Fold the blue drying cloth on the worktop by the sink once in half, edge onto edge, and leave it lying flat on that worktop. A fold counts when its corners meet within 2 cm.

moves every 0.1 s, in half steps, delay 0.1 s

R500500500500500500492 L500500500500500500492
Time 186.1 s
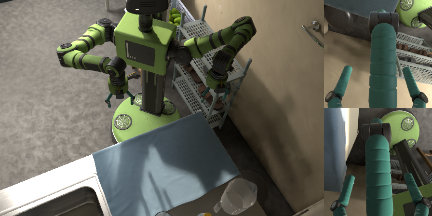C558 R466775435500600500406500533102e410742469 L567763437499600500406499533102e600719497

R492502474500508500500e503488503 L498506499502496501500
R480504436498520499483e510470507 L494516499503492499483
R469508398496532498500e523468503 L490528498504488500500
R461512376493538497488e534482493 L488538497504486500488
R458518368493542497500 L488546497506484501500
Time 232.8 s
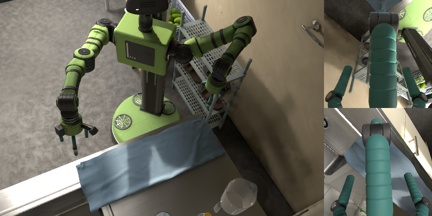C558 R424779380497596472472526593102e427743463 L570781445498600504402499481101e604725505

hold
hold
hold
hold
hold
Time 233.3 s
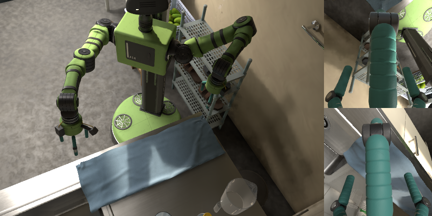C558 R424779380497596472472526593102e427743463 L570781445498600504402499481101e604725505

done
